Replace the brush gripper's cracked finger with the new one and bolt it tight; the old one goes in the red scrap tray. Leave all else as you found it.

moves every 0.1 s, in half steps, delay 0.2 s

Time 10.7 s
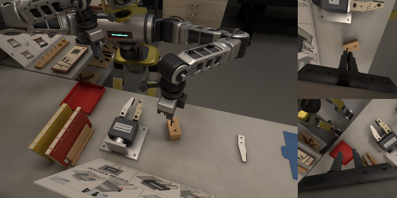C550 R447603390500600500563500422030e377564394 L515624331502600501550498586004e570583375

L474494509501606502500e488494491
L473494507501606502500e486498491
L473496507503608500500e485502489
L474494509503608500500e485502489
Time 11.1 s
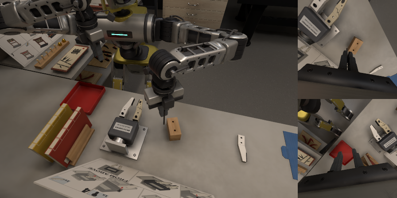C550 R447603390500600500563500422030e377564394 L509623333502600500597498524004e567583372

L474494509501606502500e487502489
L474494509501606502500e486502491
L474494509501606502500e485502489
L475494511502606499500e483502487
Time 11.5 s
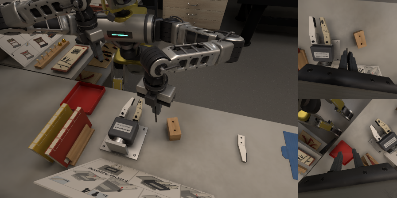C550 R447603390500600500563500422030e377564394 L503622334501600500584499445004e564583370

L475492511502606499500e482502489
L473494510501606502500e483498490
L473492510501606502500e486484495
L473492510501608502500e484484495
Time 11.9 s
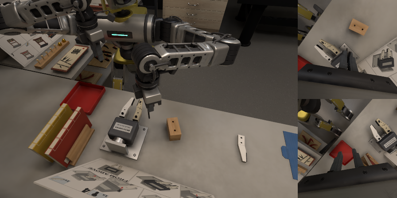C550 R447603390500600500563500422030e377564394 L498620337502600500518500402004e560584368

L474492509500608500500e482498493
L476492508500606500500e481498491
L476492508501606502500e485486496
L476492508501606502500e485488496
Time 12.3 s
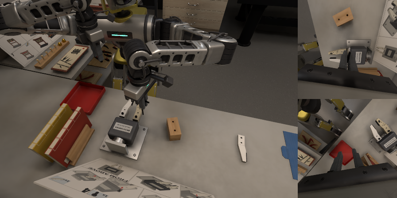C550 R447603390500600500563500422030e377564394 L492619339501600500441501420004e556582366

L476494508500606500500e484498492
L476496508500604500500e483504490
L476498508500600500500e485490496
L480502507501586502500e489490498
